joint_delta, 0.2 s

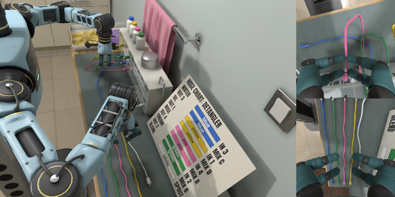R joints 76 76 -78 131 86 -91 55, 363 -262 907, 0 0 -100, 100 0 0, 24, tips 19 -20 109, 19 20 109, -19 20 109, -19 -20 109. L joints 63 53 -62 121 79 -102 -41, 406 184 911, 0 -1 -100, 23 97 -1, 1, tips 19 8 109, 19 -9 109, -19 -12 109, -19 13 109. Torso joints 656. Base. Camera 224 -723 1590, 31 65 -69, 93 -34 10

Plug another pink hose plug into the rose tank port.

R500500500500500499500500t500500500i500501499m500500500r500499499 L487591533491524513466499t500496497i500507496m500505497r500494496 B500500500
